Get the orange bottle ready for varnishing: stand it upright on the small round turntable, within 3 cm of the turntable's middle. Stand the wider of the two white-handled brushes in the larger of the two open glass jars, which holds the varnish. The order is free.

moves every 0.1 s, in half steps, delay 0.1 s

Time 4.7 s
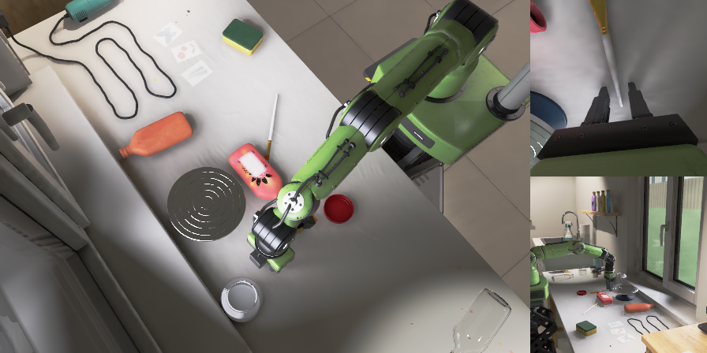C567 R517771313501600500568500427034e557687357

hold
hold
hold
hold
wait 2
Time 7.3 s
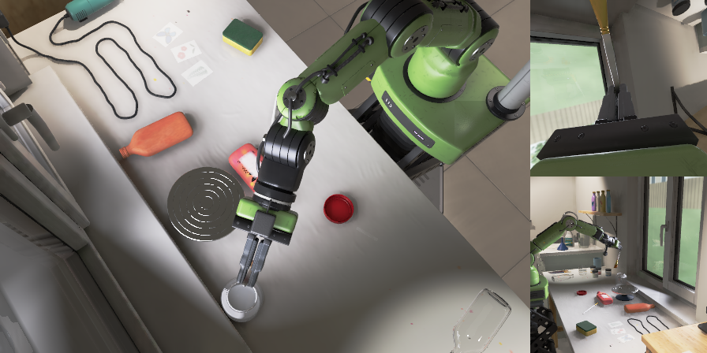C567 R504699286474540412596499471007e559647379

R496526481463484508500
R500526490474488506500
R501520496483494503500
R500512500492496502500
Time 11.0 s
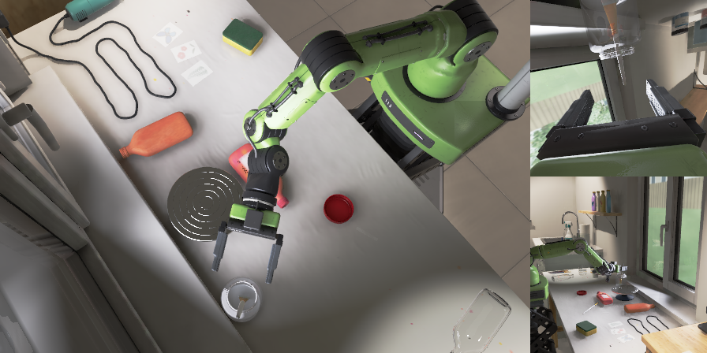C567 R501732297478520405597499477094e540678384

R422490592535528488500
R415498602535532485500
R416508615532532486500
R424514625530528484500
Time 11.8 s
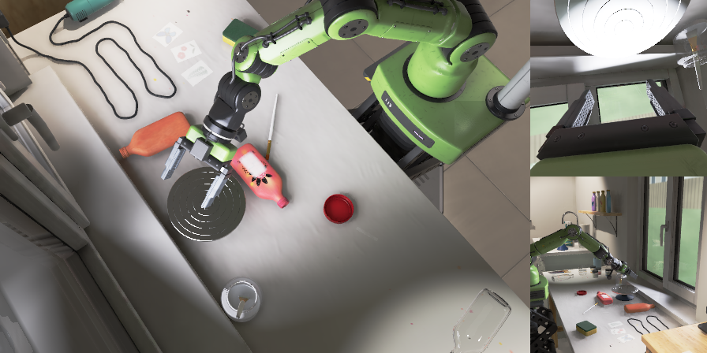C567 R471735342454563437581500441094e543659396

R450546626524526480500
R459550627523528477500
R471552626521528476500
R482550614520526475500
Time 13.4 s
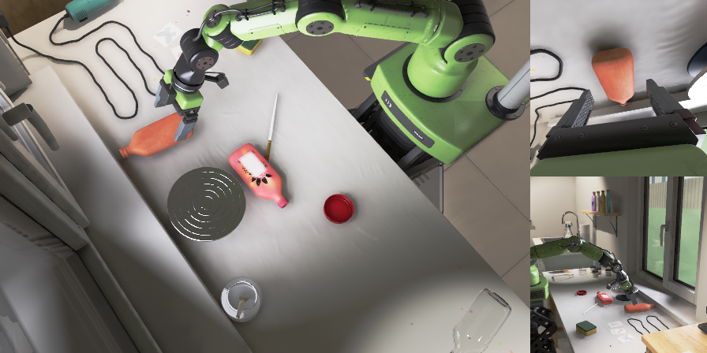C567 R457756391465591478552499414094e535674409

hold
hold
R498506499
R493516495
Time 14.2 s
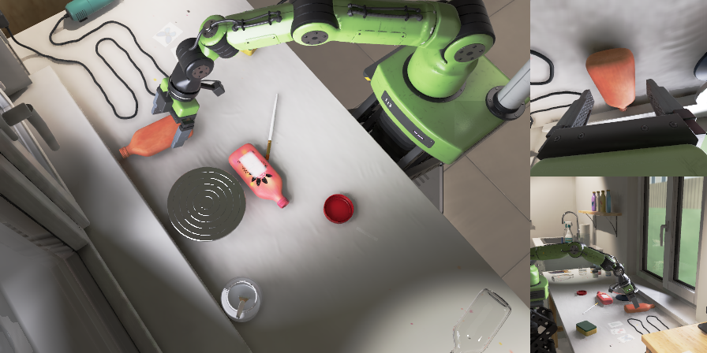C567 R454762388465591478552499414094e533683409

R491526496
R496512499
R498502499
R502500501
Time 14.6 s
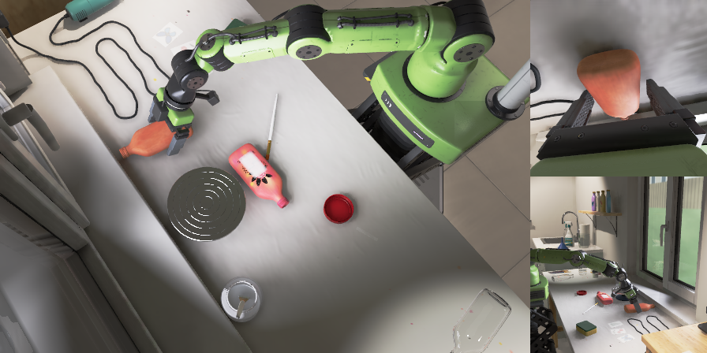C567 R451769387465591479551499414094e532694409

R502498501
hold
hold
R502496501499500502460
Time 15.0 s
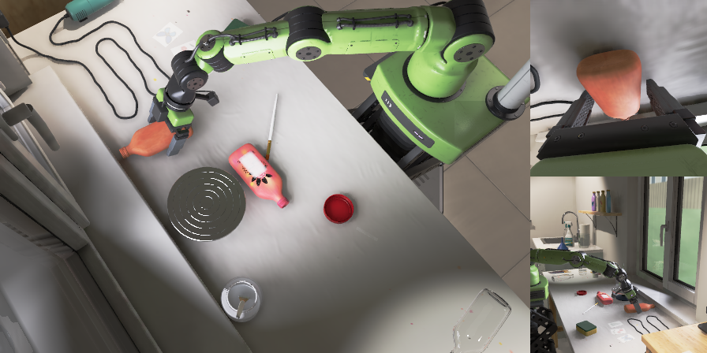C567 R451769387465591479551499414094e532694409

R503496499499500502460
R503496499500500500460
hold
R502498501500500500460
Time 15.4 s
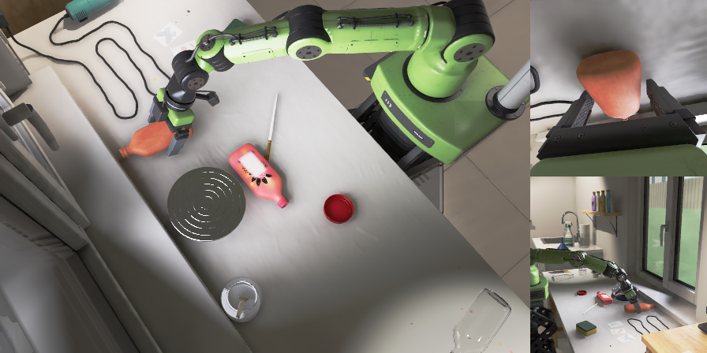C567 R451769387465591478551499414090e532694409

R503498502500500500460
R503498502500500500490
R503498502500500500490
R502498501500500500490
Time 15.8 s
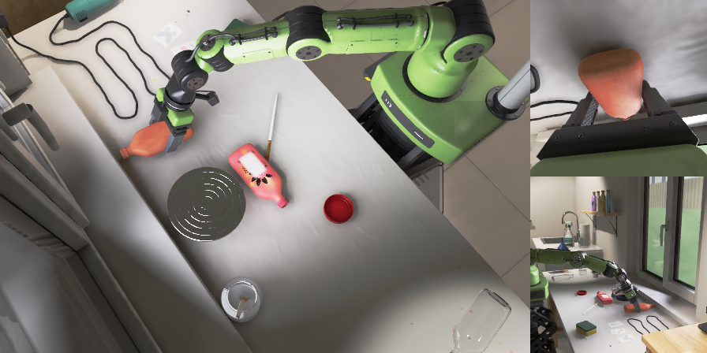C567 R451769387465591478551499414073e532694409

hold
R503498499
hold
hold
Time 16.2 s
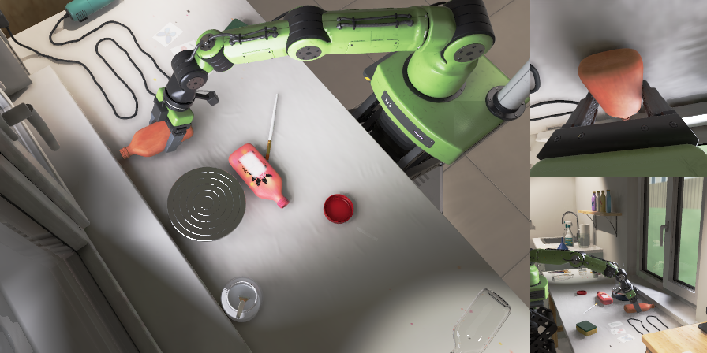C567 R451769387465591478551499414073e532694409

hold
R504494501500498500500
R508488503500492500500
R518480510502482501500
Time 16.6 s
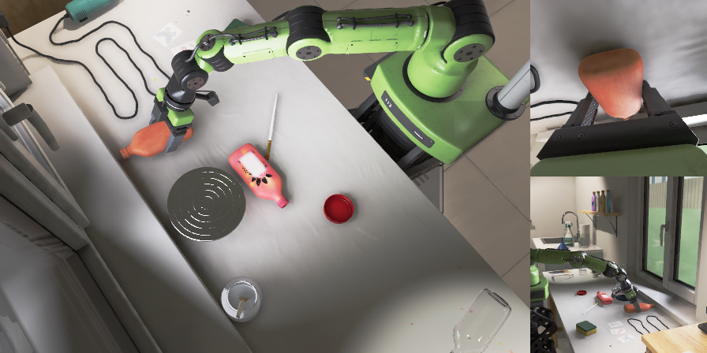C567 R451769387465591478551499414073e532694409

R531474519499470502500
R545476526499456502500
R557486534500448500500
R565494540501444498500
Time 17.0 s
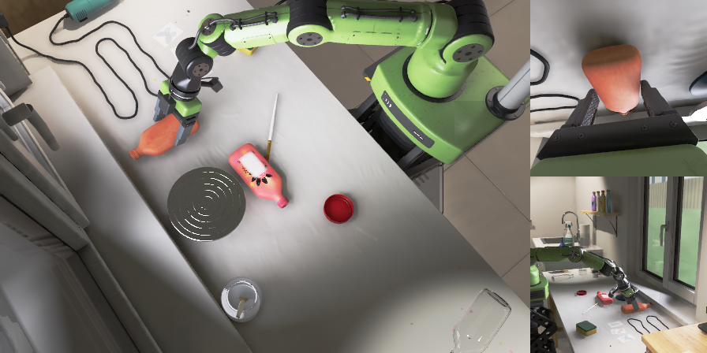C567 R458765392470591470572501430075e532684415

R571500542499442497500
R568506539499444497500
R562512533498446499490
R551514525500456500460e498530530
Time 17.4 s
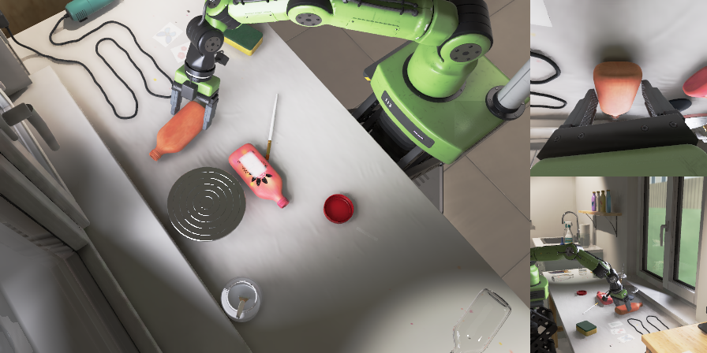C567 R471765400485591461593500464080e533684424

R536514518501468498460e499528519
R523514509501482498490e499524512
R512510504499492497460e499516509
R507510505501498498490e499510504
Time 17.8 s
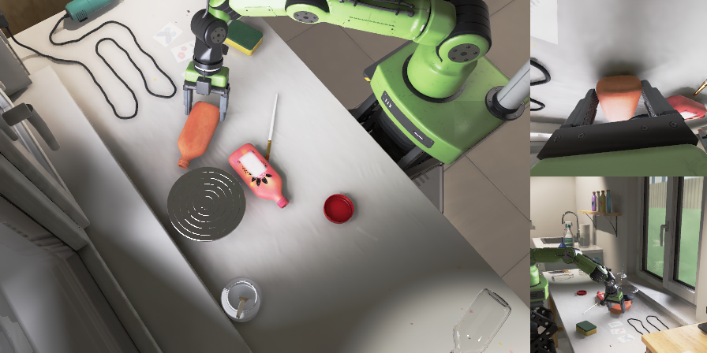C567 R477768403493591459599501484076e533687427

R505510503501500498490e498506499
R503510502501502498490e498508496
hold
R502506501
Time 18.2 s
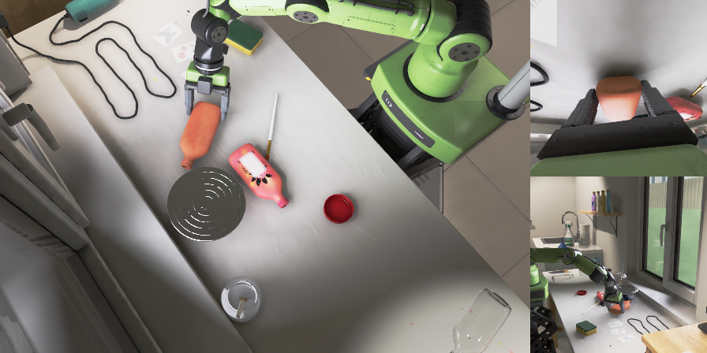C567 R478768404494591458599500485076e532688427

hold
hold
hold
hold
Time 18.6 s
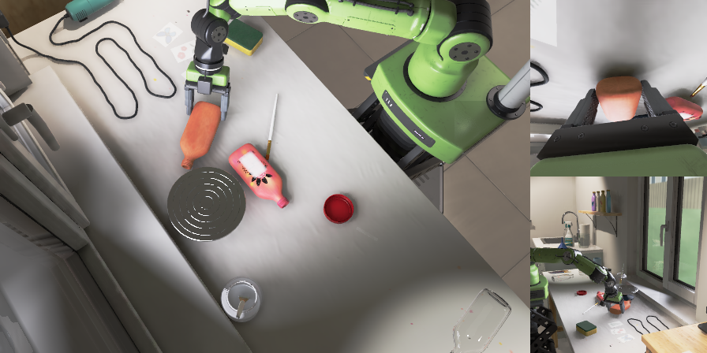C567 R478768404494591458599500485075e532688427

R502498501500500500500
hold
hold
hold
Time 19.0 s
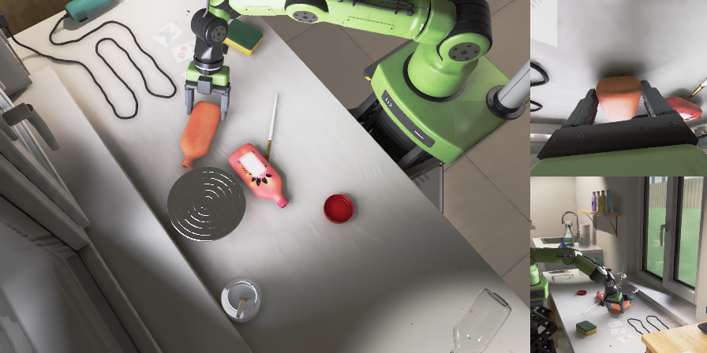C567 R478768404494591458599500485075e533688427

R500498500500500500519
hold
hold
hold
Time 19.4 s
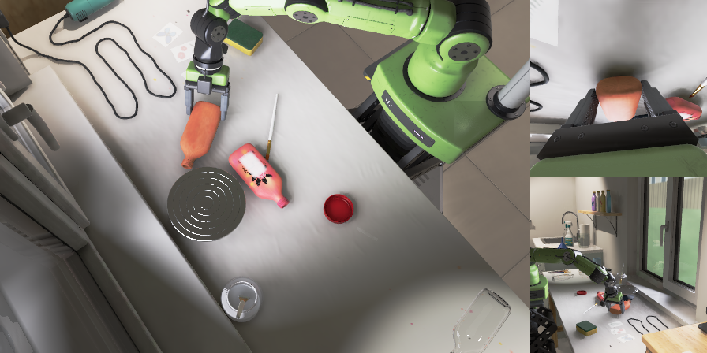C567 R478768404494591458599500485082e532688428

hold
R503496499
R503498499503502499500
R503504495508502498500
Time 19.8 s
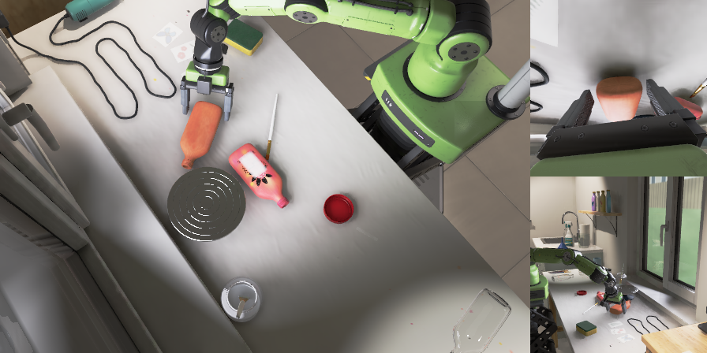C567 R478768404494591458599500485094e532688428

R503506492516504499500
R499504484524506497500
R496500478533506494500
R497500469542508492500
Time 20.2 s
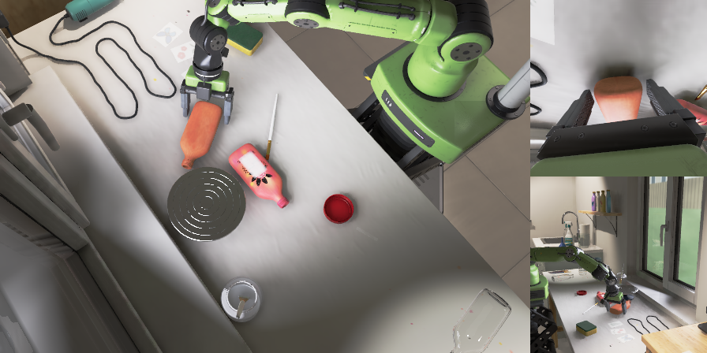C567 R477769402495595468598500482094e532685420

R497502466545508492500
R496502471540508491500
R495502479532506493500
R496500488521504495500
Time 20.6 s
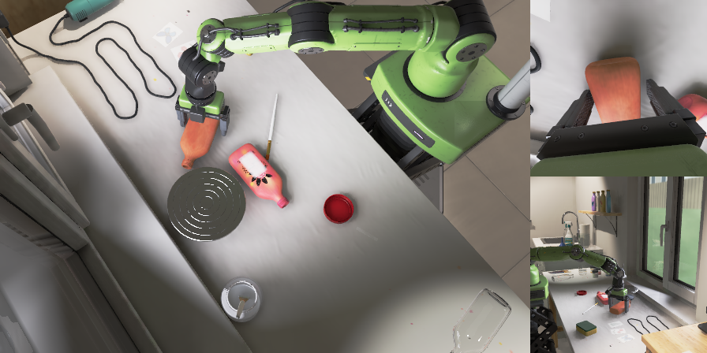C567 R476770395500600497597500477094e532688406

R500500493511502498500
hold
R503498499
hold
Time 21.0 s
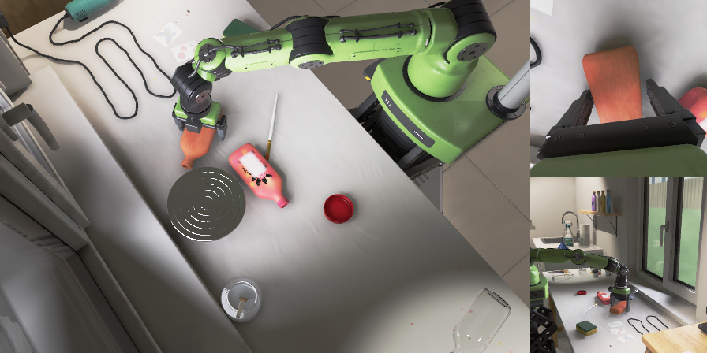C567 R475771393502600507597500475094e532693403

hold
R502496501500500500460
R502496501500500500460
R502498501500502500460
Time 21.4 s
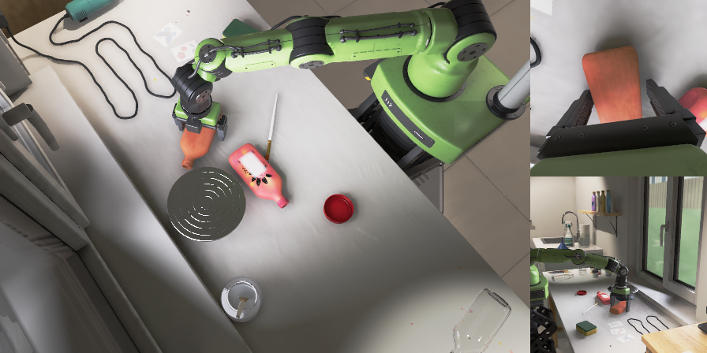C567 R475770393502600507597500475094e532693403

hold
R503498502500500500460
R504498501500498500460
R503498499500500500490
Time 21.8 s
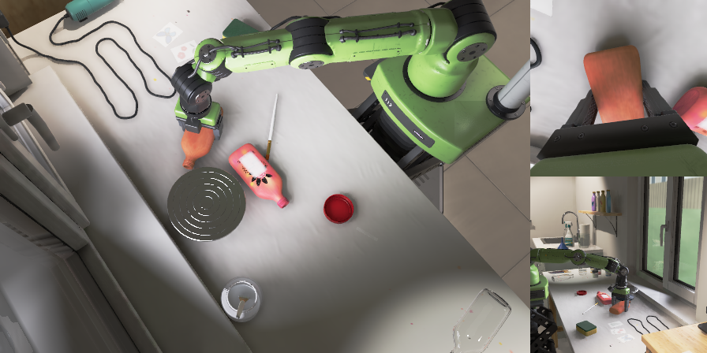C567 R475771393502600507597500474074e532694403

R503498499500500500490
R502498501500500500490
hold
hold
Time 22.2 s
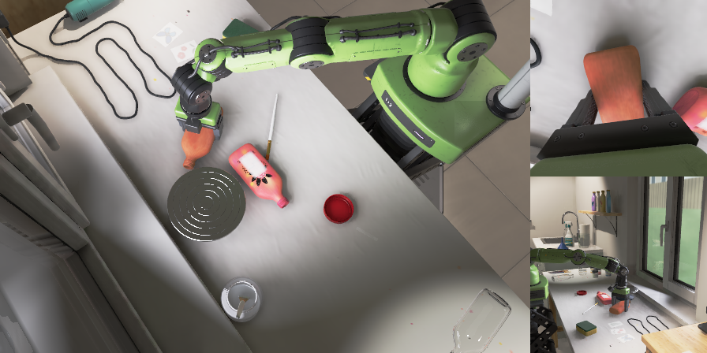C567 R475771393502600507597500474074e532694403

hold
hold
hold
hold
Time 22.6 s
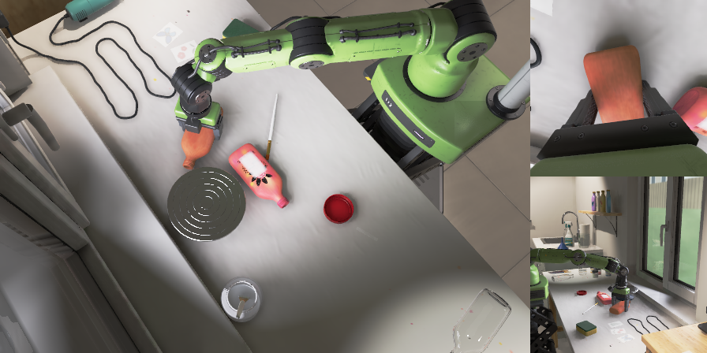C567 R475771393502600507597500474074e532694403

hold
hold
R503488499
R501474496496504502500
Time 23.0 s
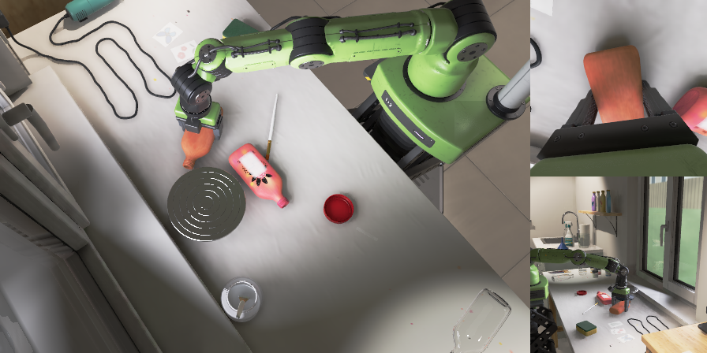C567 R475771393502600507597500474074e532694403

R497448486488510504500
R496426478481516506500
R489406466473524511500
R483400454467530513500
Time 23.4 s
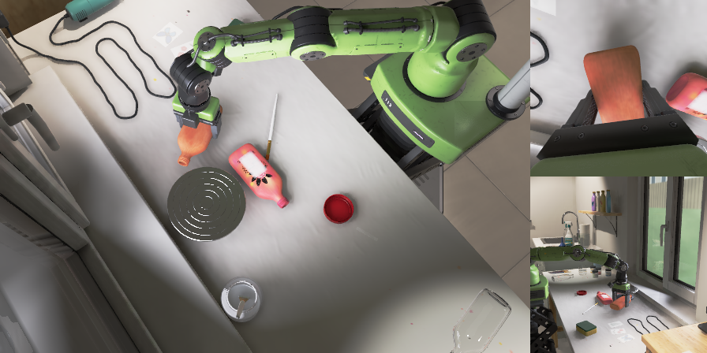C567 R474759390499600497594500466074e533681405

R482404449464532517500
R484414450465532519500
R488426443465532522500
R493436439467532523500
